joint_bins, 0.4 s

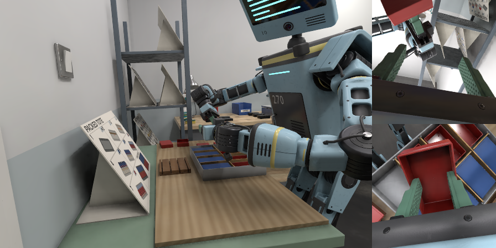R joints 81 39 -71 108 -73 78 -89, 373 -66 149, -34 53 -77, 52 79 32, 40. L joints 50 47 -48 103 -38 47 -84, 439 89 191, 4 -100 0, 100 4 0, 82. Torso joints 490. Base. Camera 610 909 344, -8 -98 -16, -99 9 -5

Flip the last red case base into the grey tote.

142 124 115 147 101 147 126 104 128 128 128 128 128 128 128 190 128 128 128 128
